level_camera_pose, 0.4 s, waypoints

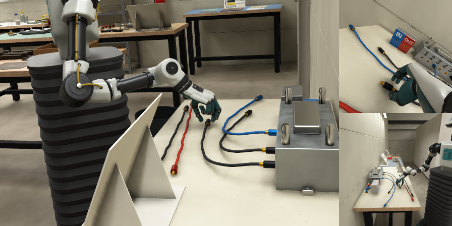R 91 489 1499, 9 99 14, 98 -6 -20, 27, tips 15 26 124, 24 68 126, 6 68 125, -10 40 66, -21 39 60. Base. Camera 521, -3 29 96, 100 9 0
R523622625509599514598494480027t500500500i500500500m500500500r500500500l500500500 B500500500

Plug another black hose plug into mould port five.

R523626625509599514598494480027t500500501m500501500l499500500
